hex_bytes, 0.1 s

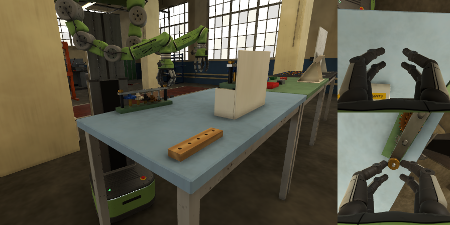R -18 140 1137, 0 100 0, -91 0 42, 27, tips 19 -21 147, 18 22 147, -18 22 147, -18 -22 147. L 233 74 1365, 0 100 -1, 70 0 71, 38, tips 18 27 147, 18 -27 146, -18 -27 147, -18 27 147. Base. Camera 1118, -1 27 96, 100 3 0

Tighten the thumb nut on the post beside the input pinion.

800800800800800800D928008188008007EA8008007EA800800816800800800800800800800B34800800800800800800800800800800800800800800800
